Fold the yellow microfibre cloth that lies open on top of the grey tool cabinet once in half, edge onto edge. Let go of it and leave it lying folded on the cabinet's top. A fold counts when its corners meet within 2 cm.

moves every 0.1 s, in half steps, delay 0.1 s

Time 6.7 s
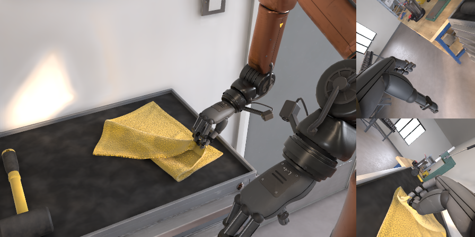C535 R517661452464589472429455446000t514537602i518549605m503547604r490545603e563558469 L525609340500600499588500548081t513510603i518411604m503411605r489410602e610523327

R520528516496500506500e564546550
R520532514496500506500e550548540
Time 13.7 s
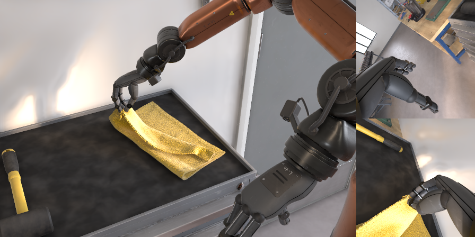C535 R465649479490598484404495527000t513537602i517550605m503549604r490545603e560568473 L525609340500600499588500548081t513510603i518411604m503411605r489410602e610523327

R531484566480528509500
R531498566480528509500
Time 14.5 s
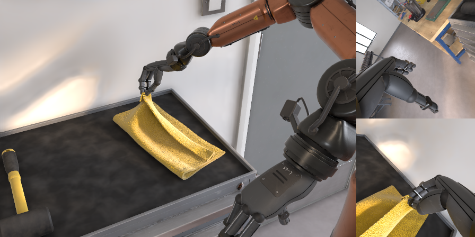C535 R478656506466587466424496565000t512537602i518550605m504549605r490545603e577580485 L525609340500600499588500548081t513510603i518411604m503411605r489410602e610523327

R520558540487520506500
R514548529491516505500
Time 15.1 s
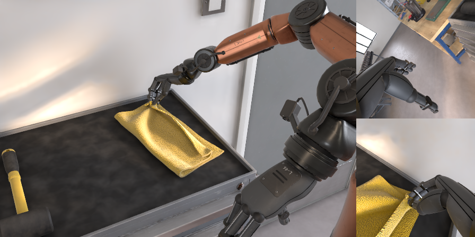C535 R482668515456582463435500576000t512537602i518550605m504549605r490545603e581595487 L525609340500600499588500548081t513510603i518411604m503411605r489410602e610523327

hold
hold
hold
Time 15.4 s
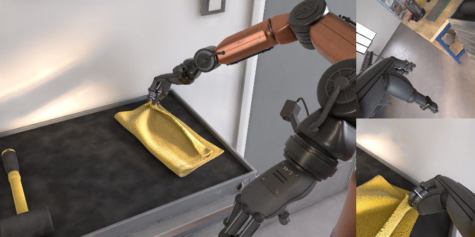C535 R482668515456582463435500576000t512537602i518550605m504549605r490545603e581595487 L525609340500600499588500548081t513510603i518411604m503411605r489410602e610523327

hold
R498500501t502508497
R497498503t501500500i500497499m500501500r500504500
R496496506t501490502i500504500m500506500r500507499
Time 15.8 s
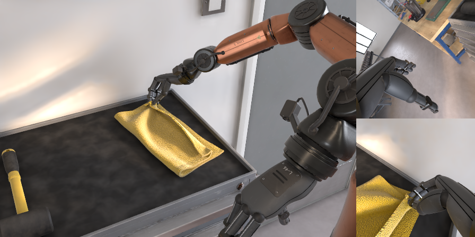C535 R481668515456582463435500576000t512537602i518550605m504549605r490545603e581595487 L525609340500600499588500548081t513510603i518411604m503411605r489410602e610523327

R496492506t500484502i500507500m500508500r500512500
R497486503t500484502i500508500m500508500r500510500
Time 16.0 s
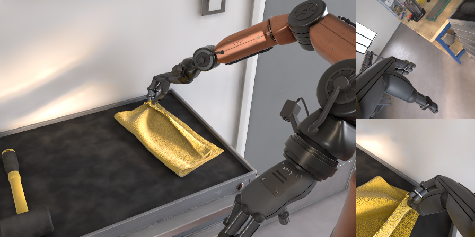C535 R481668516456582463435500576006t513533603i518551605m504552605r490550602e581596487 L525609340500600499588500548081t513510603i518411604m503411605r489410602e610523327

R501478502t500490501i500505500m500504500
R505464502t500497500
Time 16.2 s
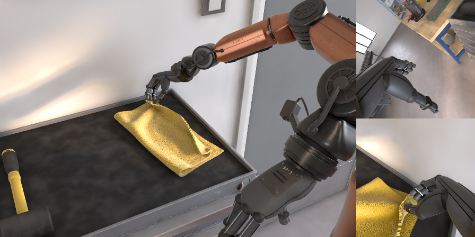C535 R481666516456582463435500576022t513522604i518557605m504557605r490557602e581595487 L525609340500600499588500548081t513510603i518411604m503411605r489410602e610523327

R507450502501500497500t500495500i500505500m500505500r500506500
R506440498511498488500t500483500i500517500m500517500r500512500
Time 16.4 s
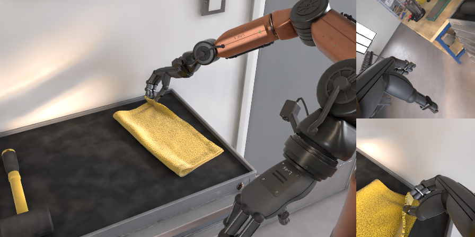C535 R481662516456582463435500576024t513521604i518558605m504558605r490558602e582593487 L525609340500600499588500548081t513510603i518411604m503411605r489410602e610523327

R508436491520498478500t500472500i500527500m500527501r500523501
R515436482523498473500t500473499i500526499m500523501r500522501
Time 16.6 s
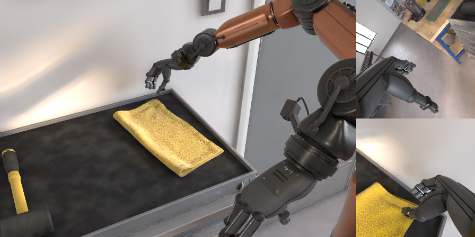C535 R482655516461586467435499576042t513512605i518567605m504567605r490565603e581585486 L525609340500600499588501548081t513510603i518411604m503411605r489410602e610523327

R523440475524498471500m500518500r500518499
R535444465524498471500r500511498
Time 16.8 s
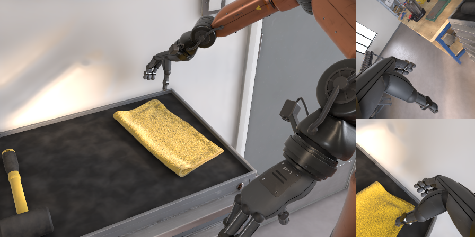C535 R484649514470592475434500575078t513494604i518586605m504583606r489581604e577572482 L525609340500600499588500548081t513510603i518411604m503411605r489410602e610523327

R543446458524498473500r500507499
R551450451524498473500e465394402
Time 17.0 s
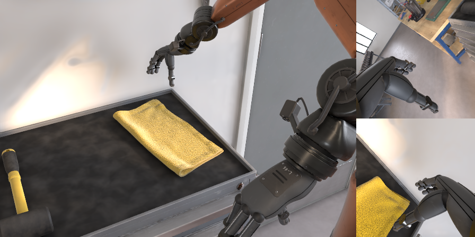C535 R488644510480597483434500575081t512490603i518589604m504589606r489588602e572559474 L525609340500600499588500548081t513510603i518411604m503411605r489410602e610523327

R555456445523498473500e475410403
R551464451518498479500e492432420
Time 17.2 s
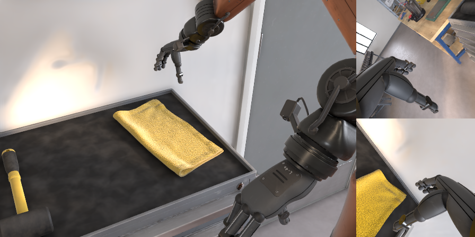C535 R494638505490599492433499574081t512490603i518589604m504590606r489590602e569547464 L525609340500600499588500548081t513510603i518411604m503411605r489410602e610523327

R543476460513500483500e503454446
R526490476507500489500
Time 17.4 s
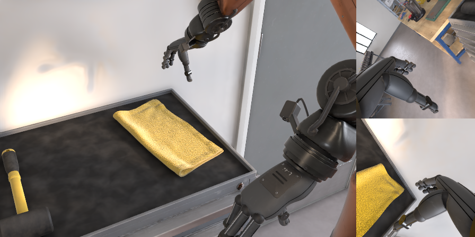C535 R499635500497600498432499574081t512490603i518589604m504590606r489590602e568539455 L525609339500600499588500548081t513510603i518411604m503411605r489410602e610523327

hold
hold
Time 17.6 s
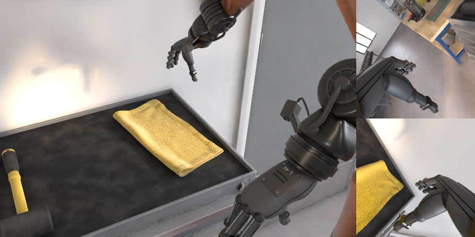C535 R502634498500600500433500574081t512490603i518589604m504590606r489590602e568536451 L525609340500600499588500548081t513510603i518411604m503411605r489410602e610523327

hold
hold
